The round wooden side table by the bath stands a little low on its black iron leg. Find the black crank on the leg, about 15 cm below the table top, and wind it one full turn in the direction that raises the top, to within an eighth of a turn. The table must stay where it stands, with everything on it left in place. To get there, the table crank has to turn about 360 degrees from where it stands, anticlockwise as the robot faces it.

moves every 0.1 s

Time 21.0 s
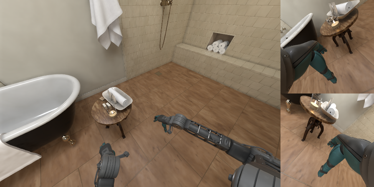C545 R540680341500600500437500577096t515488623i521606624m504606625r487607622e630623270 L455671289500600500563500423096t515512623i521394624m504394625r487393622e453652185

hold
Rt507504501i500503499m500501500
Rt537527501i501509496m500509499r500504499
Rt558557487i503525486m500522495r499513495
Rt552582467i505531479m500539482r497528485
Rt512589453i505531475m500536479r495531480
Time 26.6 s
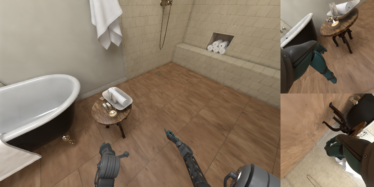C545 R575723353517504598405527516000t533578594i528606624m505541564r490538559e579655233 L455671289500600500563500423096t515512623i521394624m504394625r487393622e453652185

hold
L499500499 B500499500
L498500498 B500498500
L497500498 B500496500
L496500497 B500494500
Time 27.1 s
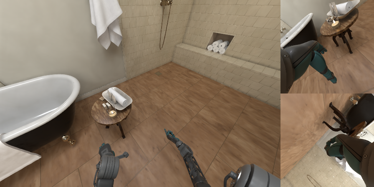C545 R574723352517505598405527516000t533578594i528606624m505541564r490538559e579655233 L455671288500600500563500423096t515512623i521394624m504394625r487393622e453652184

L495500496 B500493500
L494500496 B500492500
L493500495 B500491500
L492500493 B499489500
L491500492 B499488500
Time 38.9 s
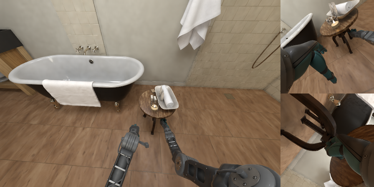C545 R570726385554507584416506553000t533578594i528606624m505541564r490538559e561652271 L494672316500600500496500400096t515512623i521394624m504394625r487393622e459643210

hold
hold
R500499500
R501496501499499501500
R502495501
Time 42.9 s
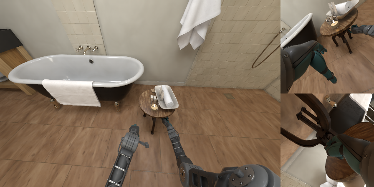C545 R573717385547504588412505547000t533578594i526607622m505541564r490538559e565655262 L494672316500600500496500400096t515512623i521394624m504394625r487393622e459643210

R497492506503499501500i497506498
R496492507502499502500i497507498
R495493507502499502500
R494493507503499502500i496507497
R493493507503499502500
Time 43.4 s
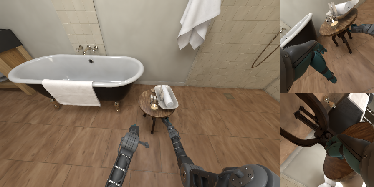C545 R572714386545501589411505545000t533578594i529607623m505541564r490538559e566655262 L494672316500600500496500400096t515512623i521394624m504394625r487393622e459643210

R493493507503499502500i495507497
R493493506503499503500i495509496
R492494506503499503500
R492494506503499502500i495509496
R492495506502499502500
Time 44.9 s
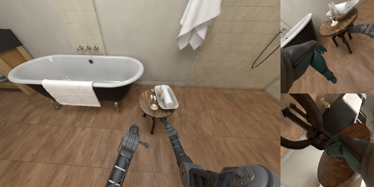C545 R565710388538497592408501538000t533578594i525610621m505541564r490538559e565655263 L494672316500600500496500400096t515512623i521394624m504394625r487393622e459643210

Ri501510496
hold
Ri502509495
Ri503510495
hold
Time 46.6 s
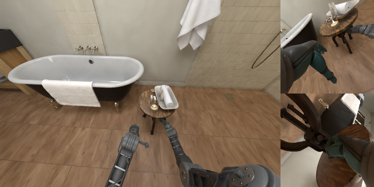C544 R563709389537497593407500537000t533578594i529610621m505541564r490538559e565655263 L494672316500600500496500400096t515512623i521394624m504394625r487393622e459643209

R489509493
R489511493497498499500
R489511492
R490511491
R490512491497498499500
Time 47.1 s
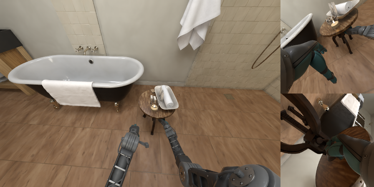C544 R561710389536497593407501536000t533578594i527606623m505541564r490538559e564655263 L494671316500600500496500400096t515512623i521394624m504394625r487393622e459643209

R490512491i504510496
R490512492497498499500
R490512492497498499500i505510495
R490513492497498498500i506510495
R490514492496498498500i507511495
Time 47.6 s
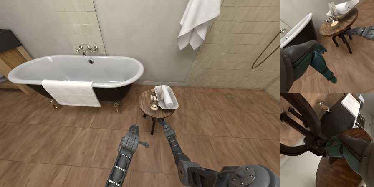C544 R558712389535497594406502535000t533578594i526604623m505541564r490538559e563654265 L494672316500600500496500400096t515512623i521394624m504394625r487393622e459643209

R491514492496498498500i508513494
R491514492496498498500i508516493
R491514493496498498500i509517493
R492513494496498498500i510517493
Ri508510495
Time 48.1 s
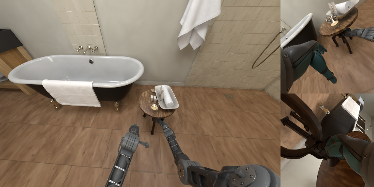C545 R556715388533499594406504533000t533578594i529615619m505541564r490538559e564654266 L494672316500600500496500400096t515512623i521394624m504394625r487393622e459643210

R498508496498499498500i507507495
Ri505504497
Ri504502498
R497507495i503500500
Ri503499500
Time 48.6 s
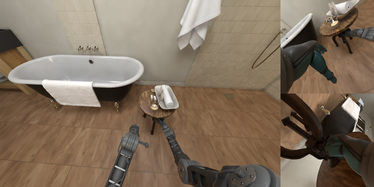C544 R556715388533499595406505533000t533578594i531617618m505541564r490538559e564654266 L494672316500600500496500400096t515512623i521394624m504394625r487393622e459643209

Ri502499500
Ri502499500
Ri502499501
Ri501499501
Ri501500500
R500508496498500499500i501499500
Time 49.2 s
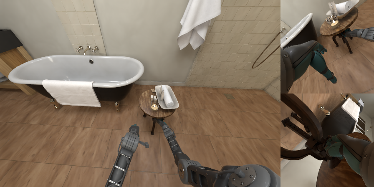C545 R556716388532500595406505532000t533578594i530613620m505541564r490538559e564654266 L494672316500600500496500400096t515512623i521394624m504394625r487393622e459643210

R501510496497500498500i501499500
R501511496i502498501
R502512495497500498500
R503512495i504497501
R504512495497501497500
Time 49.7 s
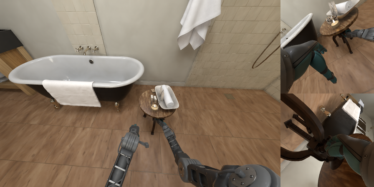C544 R556718388532501595405507532000t533578594i527613620m505541564r490538559e565654268 L493672316500600500496500400096t515512623i521394624m504394625r487393622e459643209

R505511495i505497501
R506511494496502497500i505495502
R507510495i506494502
R507510495496502497500
R508509495496502497500i506493502
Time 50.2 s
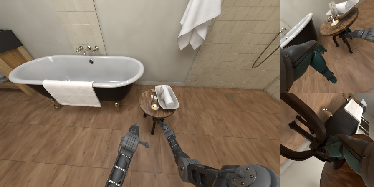C544 R557720388534503594406509533000t533578594i528614620m505541564r490538559e565654268 L493672316499600500496500400096t515512623i521394624m504394625r487393622e459643210

R509509495496502497500i506491503
Ri506490503
hold
Ri505489504
Ri504489504
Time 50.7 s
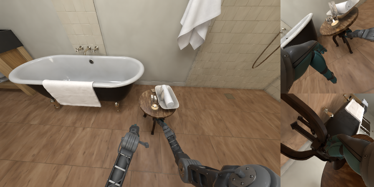C545 R558720388534504594406510534000t533578594i530613620m505541564r490538559e565654267 L493672316499600500496500400096t515512623i521394624m504394625r487393622e459643210

Ri503489504
R508507497498502498500i503488504
R510507497
R511506498498502497500
R512505498497503497500i502488504
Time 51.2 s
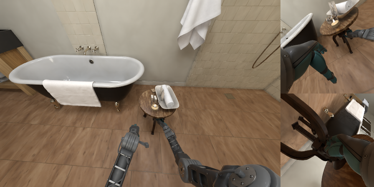C545 R559721387535505594407511534000t533578594i530613620m505541564r490538559e565654267 L493672316499600500496500400096t515512623i521394624m504394625r487393622e459643210

R513506499
R513507499i502486504
R513506499498503497500i502485504
R513506499i501485504
R513507499
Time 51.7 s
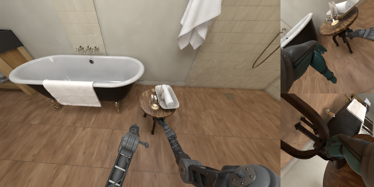C545 R561722387536506593407512535000t533578594i530612620m505541564r490538559e566654267 L493672316499600500496500400096t515512623i521394624m504394625r487393622e460643210

R514507500498504498500i501484504
R512505501
hold
Ri501485504
hold
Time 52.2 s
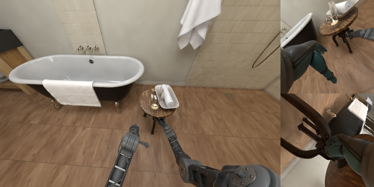C545 R563724386538507592408513537000t533578594i531600624m505541564r490538559e566654268 L493672316499600500496500400096t515512623i521394624m504394625r487393622e459643210

Ri499490503
R499501500i499509498
R494502494i498513497
R493502492i499512497
R494500494i499506498
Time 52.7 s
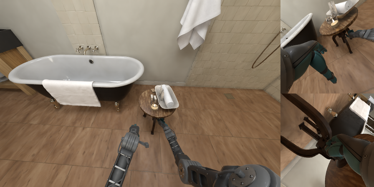C545 R562724385539507592409515538000t533578594i529606623m505541564r490538559e564654266 L494672316500600500496500400096t515512623i521394624m504394625r487393622e459643210

R494498499i499505498
R495497502i500502499
R495497501
R496498498
R496498498
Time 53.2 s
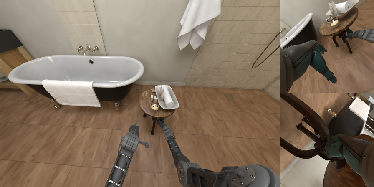C545 R559722385539507592409514538000t533578594i529610621m505541564r490538559e563654264 L494672316500600500496500400096t515512623i521394624m504394625r487393622e459643210

R496497502
R498497505
R499497506
R500499505
R501500505
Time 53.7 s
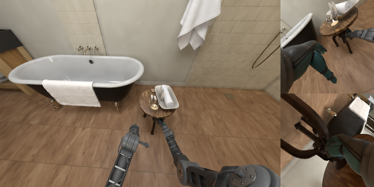C545 R558721387539507592409514538000t533578594i528610621m505541564r490538559e562654265 L494672316500600500496500400096t515512623i521394624m504394625r487393622e459643210

R501501503
hold
hold
hold
R501499503i502500500
R502498503501501499500
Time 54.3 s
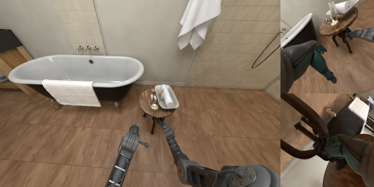C545 R558721388539507592408514537000t533578594i528610621m505541564r490538559e563654266 L494672316500600500496500400096t515512623i521394624m504394625r487393622e459643210

R504498504
R506498505500502499500i502500501
R507499505
R508500505500503499500
R509501506i504499500
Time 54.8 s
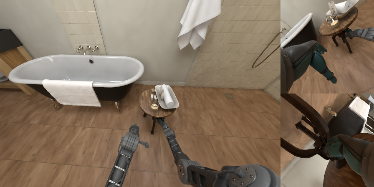C545 R560721388539507592409514538000t533578594i527615620m505541564r490538559e564654266 L493672316500600500496500400096t515512623i521394624m504394625r487393622e459643210

R509501506501503499500
R509502505i505496501
R509503505500504498500i505493503
R509504504
R508505504500505497500i508491504
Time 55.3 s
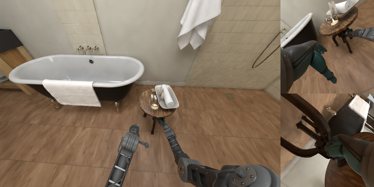C545 R562722388540507591409512539000t533578594i523619617m505541564r490538559e564654268 L493672316499600500496500400096t515512623i521394624m504394625r487393622e459643210

R509506504i509486505
Ri511484506
Ri512483506
Ri513483505
Ri514484505
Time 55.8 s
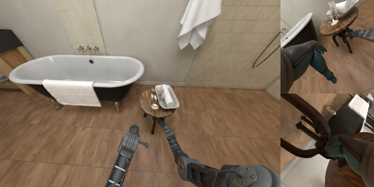C545 R562723387540507591409510539000t533578594i522617618m505541564r490538559e564653269 L493672316499600500496500400096t515512623i521394624m504394625r487393622e459643210

Ri515483505
R508501505i515483505
R505499505498505495500i515482505
R503499504i514481505
R503499503i512482505
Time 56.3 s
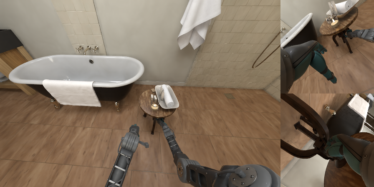C545 R560722387541507591409511540000t533578594i528611620m505541564r490538559e563654267 L493672316499600500496500400096t515512623i521394624m504394625r487393622e459643210

R504499501i511482505
R502497500i504486503
R501498498i502490503
R501499497i500493502
R501499495i498496502
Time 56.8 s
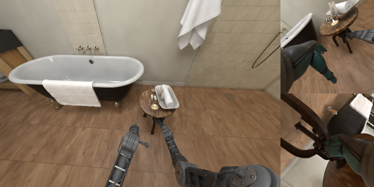C545 R558721386543507590410514542000t533578594i537599624m505541564r490538559e560654264 L493671316500600500496500400096t515512623i521394624m504394625r487393622e459643210

R501499495i497496502
R499500494i496507499
R497503493i496509498
R498505493i495509497e502501497
R500506494i496507497e505501499
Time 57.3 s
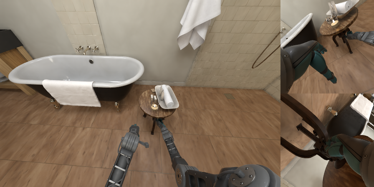C545 R558722382544506590411515543000t533578594i531606623m505541564r490538559e559655261 L493671316500600500496500400096t515512623i521394624m504394625r487393622e459643210

R501506496e504500500
R500506496i499503499e502500501
hold
R499501499
hold
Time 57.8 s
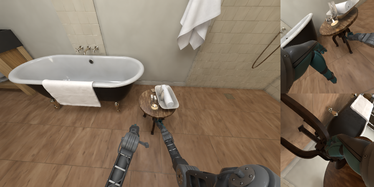C545 R558724381544506590411515543000t533578594i529610621m505541564r490538559e560655261 L494672316500600500496500400096t515512623i521394624m504394625r487393622e459643210

hold
hold
hold
R501501500
R502503499
R502504498
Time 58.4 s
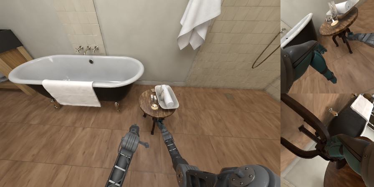C545 R558724381544506590411515543000t533578594i529610621m505541564r490538559e561655261 L494672316500600500496500400096t515512623i521394624m504394625r487393622e459643210

R501505499
R501505500
R501504500
R501504500500501500500
R502504500
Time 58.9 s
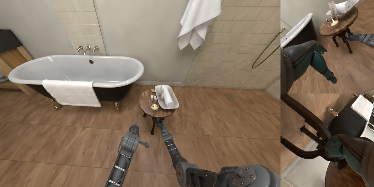C545 R559727381544506589411514543000t533578594i528610621m505541564r490538559e561654264 L494672316500600500496500400096t515512623i521394624m504394625r487393622e459643210

R504504500
R505504499
R507504499
R508504499
R508504499499501499500i504498501
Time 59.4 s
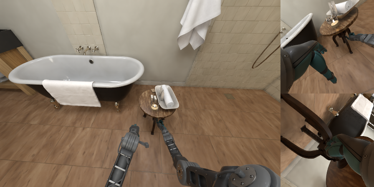C544 R561728381544506589411513543000t533578594i525610621m505541564r490538559e562654265 L493672316500600500496500400096t515512623i521394624m504394625r487393622e459643209

R506504498
R505504498i505499500
R504502499i502500500
R504501500i500501500
R505500501500501500500i499501500
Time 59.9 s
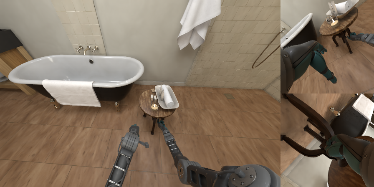C545 R564729380545507589411514544000t533578594i530610621m505541564r490538559e563654266 L494672316500600500496500400096t515512623i521394624m504394625r487393622e459643210

R505500500
hold
hold
hold
hold
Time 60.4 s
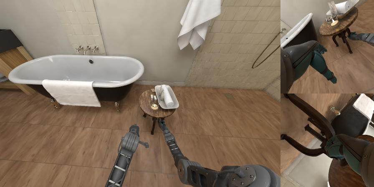C545 R565729380546507589412514545000t533578594i529610622m505541564r490538559e564654266 L494672316500600500496500400096t515512623i521394624m504394625r487393622e459643210

R498497501
R496494501
R495493500500499500500
R495494500
R496494500
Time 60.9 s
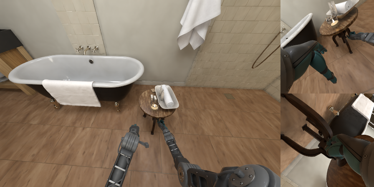C545 R563726381545507589411514544000t533578594i529610622m505541564r490538559e563655263 L494672316500600500496500400096t515512623i521394624m504394625r487393622e459643210

R495495500
R494496500
R493497500500499500500
R492499501
R493500501
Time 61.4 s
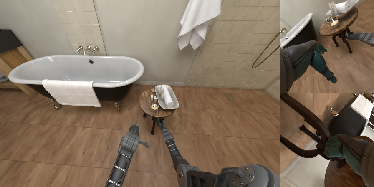C545 R559724381544507589411514543000t533578594i529610622m505541564r490538559e561655261 L494672316500600500496500400096t515512623i521394624m504394625r487393622e459643210

R495500501
hold
hold
hold
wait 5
R500501500
